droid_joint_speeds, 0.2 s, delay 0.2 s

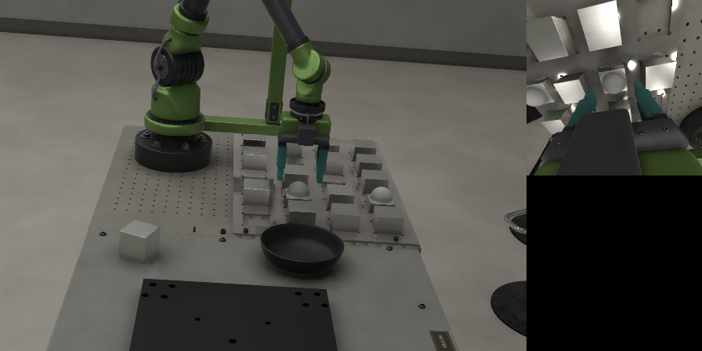R joints -40 17 14 124 -18 47 46, 203 264 62, 0 0 -100, 0 -100 0, 68. Camera 1815 90 733, -92 6 -39, 3 100 8

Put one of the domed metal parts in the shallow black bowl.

[-0.05, 0.23, -0.06, 0.03, -0.02, -0.30, 0.17, 0.28]
